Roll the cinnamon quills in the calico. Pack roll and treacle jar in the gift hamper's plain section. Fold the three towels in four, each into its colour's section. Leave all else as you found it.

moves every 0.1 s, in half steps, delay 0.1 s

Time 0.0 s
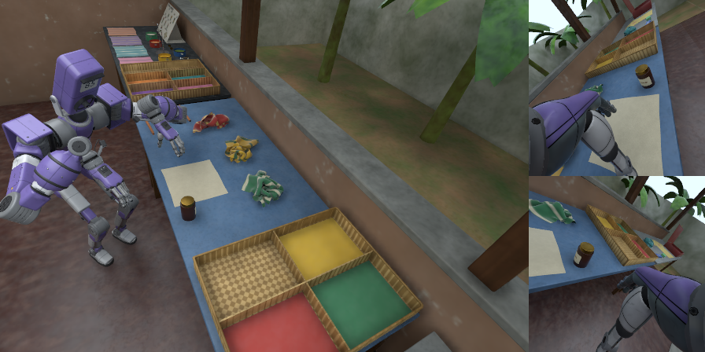C542 R379716450500600500588500453096t515488623i521606624m504606625r487607622e310709418 L410716526500600500412500547096t515512623i521394624m504394625r487393622e406711597

hold
R500494500 L500496500
R500482500e492474498 L500482500e497484501
R499468502e487454499 L499466502e495470501
R497456501e486442501 L497456501e493460500
R500448500e490440501 L500448500e495454497
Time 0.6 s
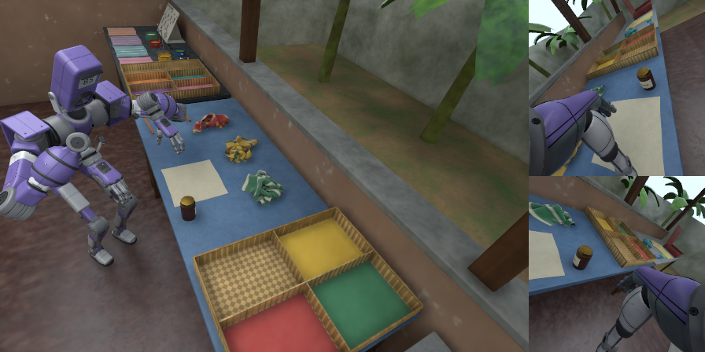C542 R378711450500600500588500453096t515488623i521606624m504606625r487607622e309704418 L410711526500600500412500547096t515512623i521394624m504394625r487393622e405707597

R501440498e492438502 L501442498e496450495
R500446500e494444503 L500446500498500499500e496454495
R500454500e492450502 L500454500e496460500
R500462500498500499500e492456502 L500462500e496462500
R500462500e492458502 L500462500e496462500
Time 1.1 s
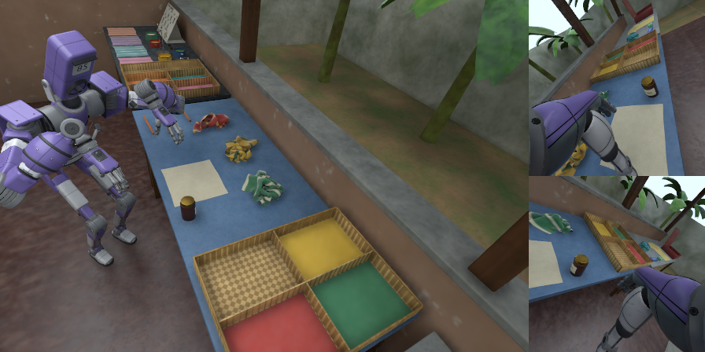C542 R378697450500600500588500453096t515488623i521606624m504606625r487607622e307688419 L410697526500600499412501547096t515512623i521394624m504394625r487393622e404695596

R500462500e494460503 L500464500e496464500
R500460500e494456503 L500460500e497462498
R500464500e495458501 L500462500e497464498
R500472500502500501500e494464503 L502470501502500501500e496470500
R503484499e492474502 Le493478505
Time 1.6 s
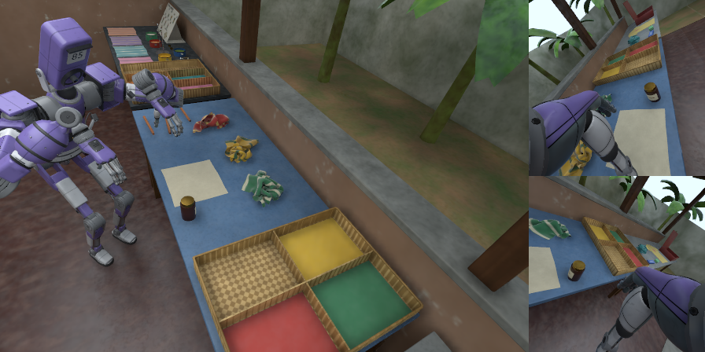C542 R378687450500600499588499453096t515488623i521606624m504606625r487607622e306677419 L410687526500600499412501547096t515512623i521394624m504394625r487393622e403685596

R503496499
hold
hold
hold
hold
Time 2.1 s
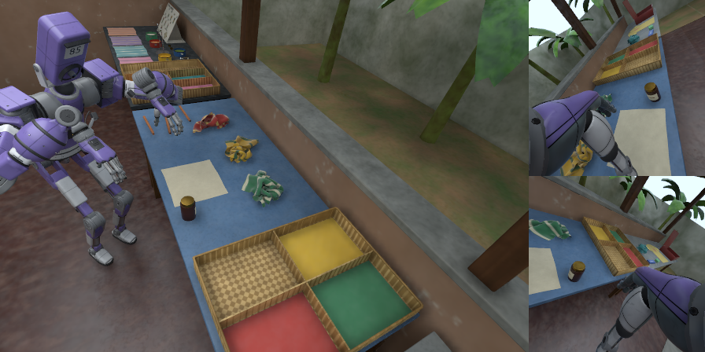C542 R379686450500600500588500453096t515488623i521606624m504606625r487607622e305674420 L410686526500600500412500547096t515512623i521394624m504394625r487393622e402683597

B500500502
B500498509
B501496519
B501494530
B501492539
B501490549
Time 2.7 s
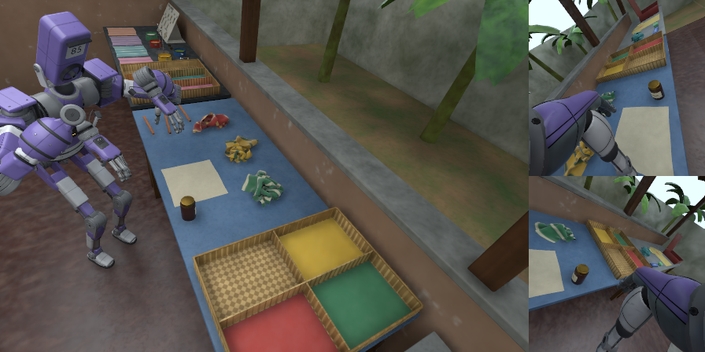C542 R384686454500600500591500459096t515488623i521606624m504606625r487607622e314674419 L410686533500600500409500541096t515512623i521394624m504394625r487393622e396683604

B502488556
B502487564
L501500498 B503486570
B503485574
B503484578
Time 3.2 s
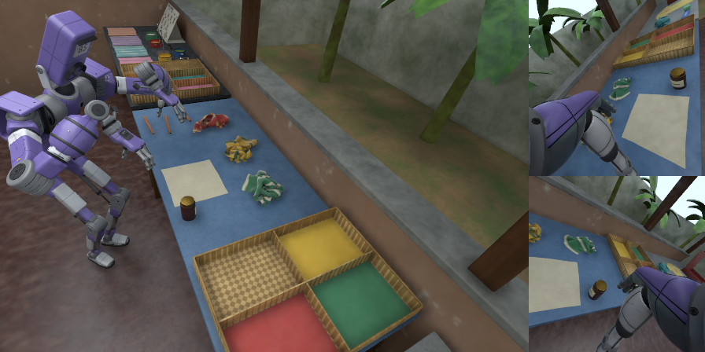C542 R399686470500600500598500478096t515488623i521606624m504606625r487607622e336674421 L409686552500600500402500522096t515512623i521394624m504394625r487393622e382683618

B503483582
B503483582
B503483582
B503484580
B503484578
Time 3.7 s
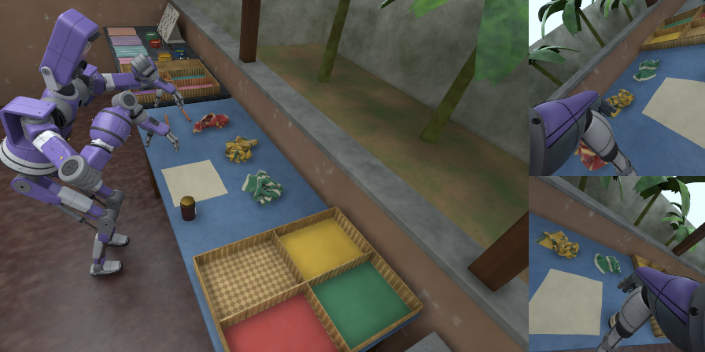C542 R415686500500600500599500511096t515488623i521606624m504606625r487607622e374674436 L398686581500600500401500489096t515512623i521394624m504394625r487393622e348683636

B503485573
B502487566
B502488560
B502489553
B502491544
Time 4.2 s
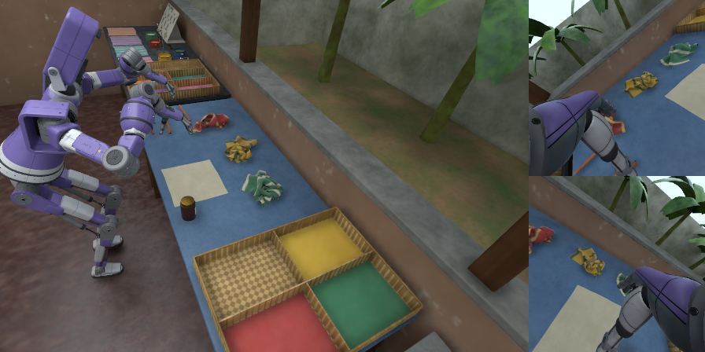C542 R421686527500600500594500535096t515488623i521606624m504606625r487607622e396674452 L384686600500600500406500465096t515512623i521394624m504394625r487393622e323683641

B501493536
B500495525
B500497515
hold
hold
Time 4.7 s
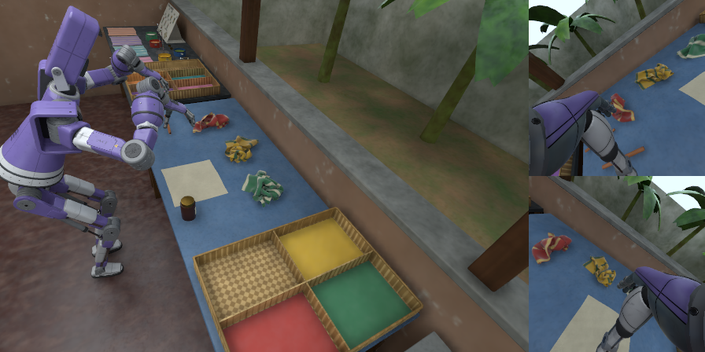C542 R421686537500600500590500544096t515488623i521606624m504606625r487607622e403674460 L377686607500600500410500456096t515512623i521394624m504394625r487393622e314683641

R500500500
hold
hold
hold
B500499500
B500494500
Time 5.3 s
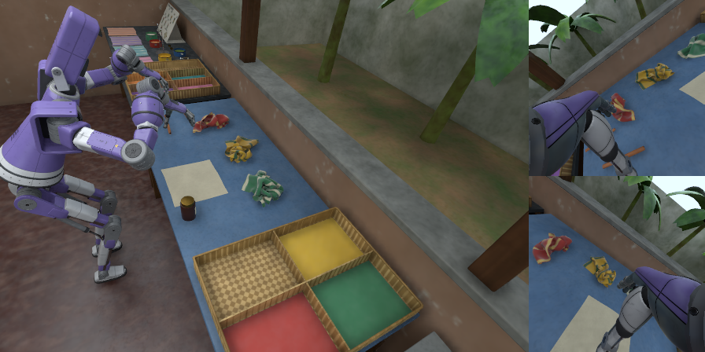C542 R421686537500600500590500544096t515488623i521606624m504606625r487607622e402674459 L377686607500600500410500456096t515512623i521394624m504394625r487393622e315683641

B500486500
B499478501
B499472501
B499470501
B500471500
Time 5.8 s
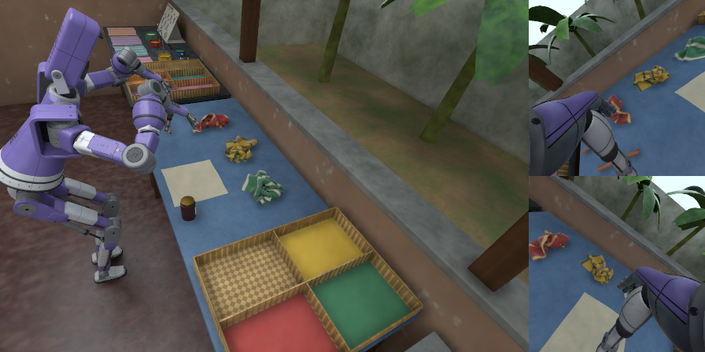C542 R424686530500600500590500544096t515488623i521606624m504606625r487607622e406674452 L380686600500600500410500456096t515512623i521394624m504394625r487393622e318683634

B500476500
B500482501
B500492501
hold
hold
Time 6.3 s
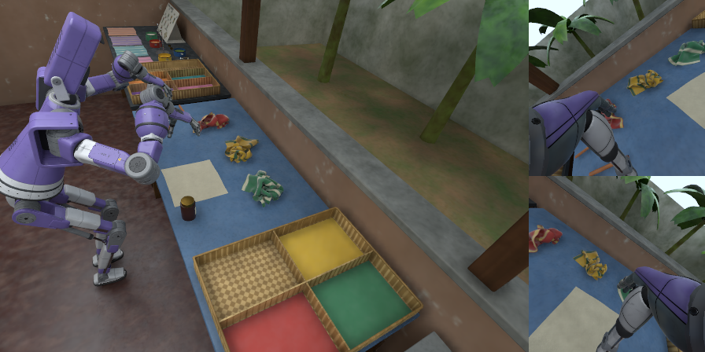C542 R429686519500600500589500545096t515488623i521606624m504606625r487607622e411674442 L385686589500600500411500455096t515512623i521394624m504394625r487393622e323683624

hold
hold
hold
hold
hold
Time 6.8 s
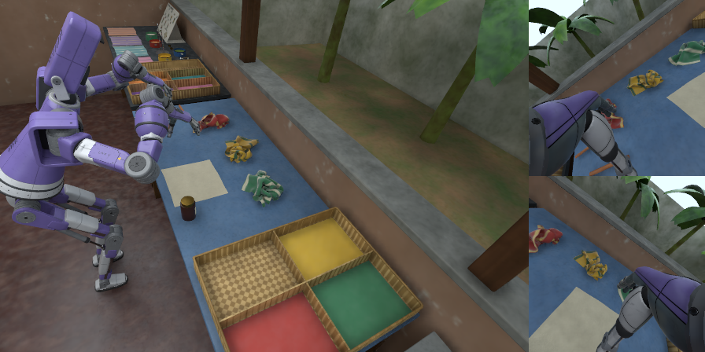C542 R429686520500600500589500545096t515488623i521606624m504606625r487607622e411674442 L385686590500600500411500455096t515512623i521394624m504394625r487393622e323683624

hold
R496504502502500504500
R490508508506498510500
R484512511508496514500
R478516515512496519500
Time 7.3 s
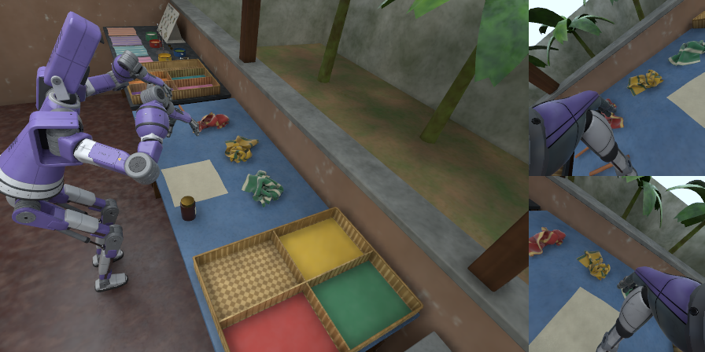C542 R427688522494600503589504546096t515488623i521606624m504606625r487607622e411675442 L385686590500600500411500455096t515512623i521394624m504394625r487393622e323683624

R471518518517496526500e494512490
R466516522519496534500e495512485
R458514524523498539500e493516491
R452510527527498546500e493522489
R448500530530500552500e491524483
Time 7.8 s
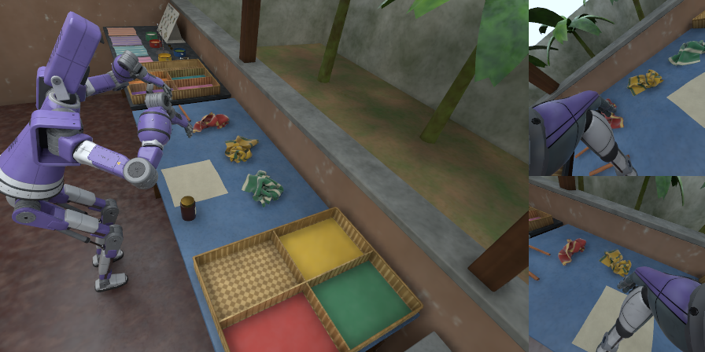C542 R417691528467593519584520550096t515488623i521606624m504606625r487607622e410678440 L385686590500600500411500455096t515512623i521394624m504394625r487393622e323683624

R443492529532502560500e490526482
R447476527536506565500e487528483
R453462526536508572500e485528478
R460448521537512580500e484528477
R475432515538516585500e481530477
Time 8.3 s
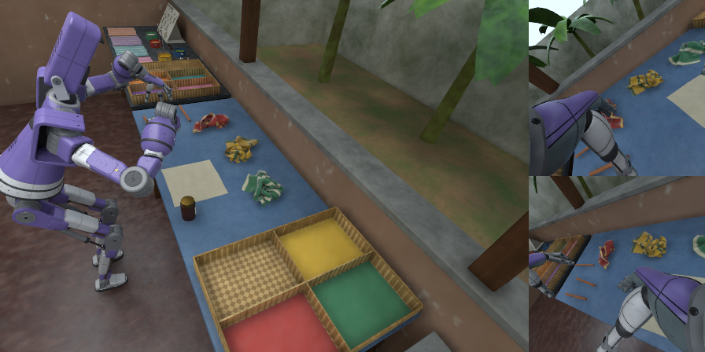C542 R400682537422541547563551559096t515488623i521606624m504606625r487607622e406686435 L385686590500600500411500455096t515512623i521394624m504394625r487393622e323683624

R495420509540520590500e477532475
R519414499538522597500e477530472
R546410490537524603500e477528472
R576414477536526609500e473526470
R605424464536530613500e471526471
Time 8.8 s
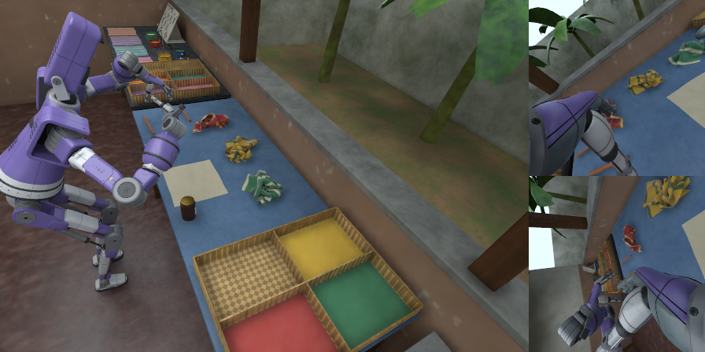C542 R408656536438453562520567571096t515488623i521606624m504606625r487607622e400693428 L385686590500600500410500455096t515512623i521394624m504394625r487393622e323683624

R630442451534530617500e471524471
R646464440533528619500e472520472
R651486436533526619500e475514476
R645502439533522619500e482508483
R627514454534514617500e493500491
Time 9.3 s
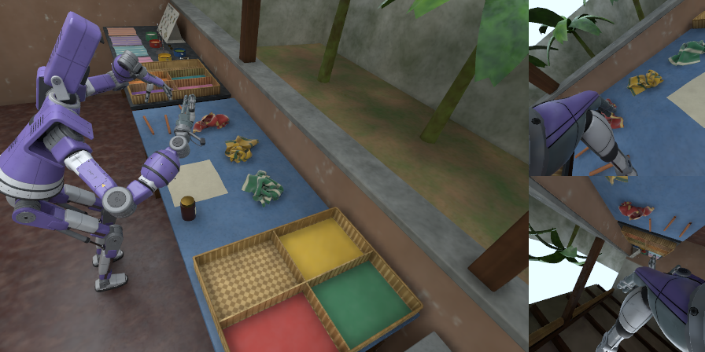C542 R445645522522415549480545587096t515488623i521606624m504606625r487607622e394697422 L385686590500600500411500455096t515512623i521394624m504394625r487393622e322683624

R604524473532508616500
R580532494529500617500
R554542511526494615500
R535556516522494613500e515476506
R527572505517500614500e512476503
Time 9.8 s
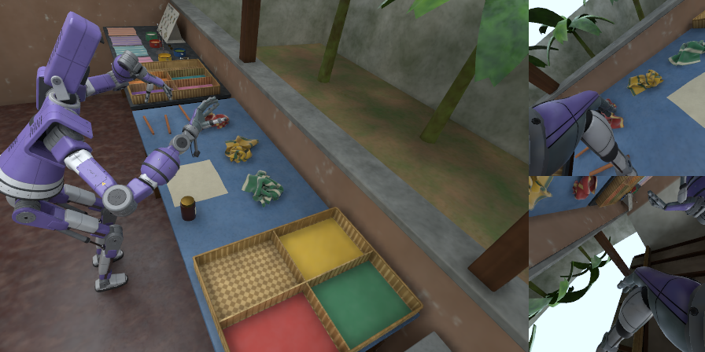C542 R470656518590471531464487592096t515488623i521606624m504606625r487607622e395695422 L385686590500600500411500455096t515512623i521394624m504394625r487393622e323683624

R527582481510508610500
R530582448504518604500
R531574416503528594500e495456476
R522564395502536587500e489456471
R512554384502542580500e487458471
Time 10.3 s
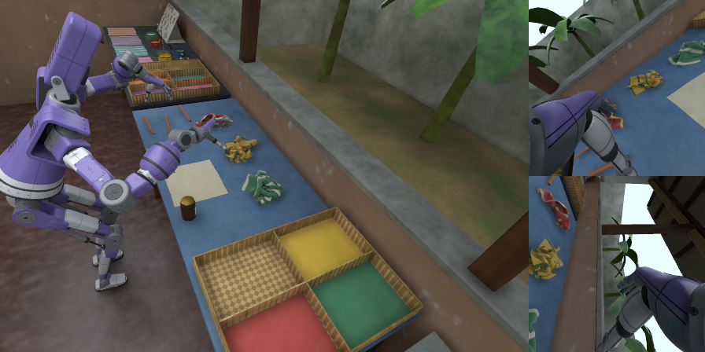C542 R478680505581555518507461592096t515488623i521606624m504606625r487607622e397687419 L385686590500600500411500455096t515512623i521394624m504394625r487393622e323683624

R499542386503542574500e484464472
R489532396504540565500e485470478
R479524405505538559500e486474480
R473514415506534552500e483474478
R469510426505532547500e485478482
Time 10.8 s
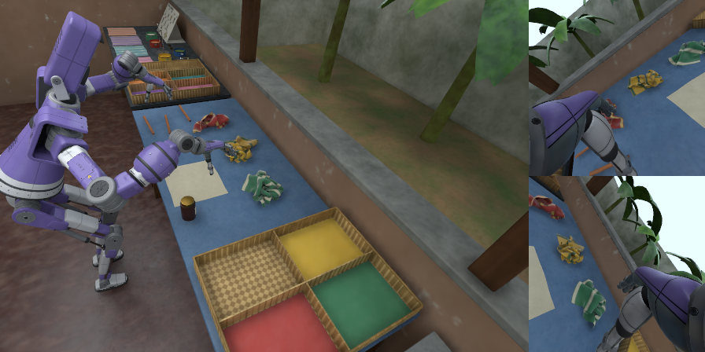C542 R474691477536593499558478578096t515488623i521606624m504606625r487607622e392677412 L385686590500600500411500455096t515512623i521394624m504394625r487393622e322683624

R470504436505528540500e487482486
R474504450504522533500e490486489
R477500461504518525500
R480500470504514521500
R486498480504510514500
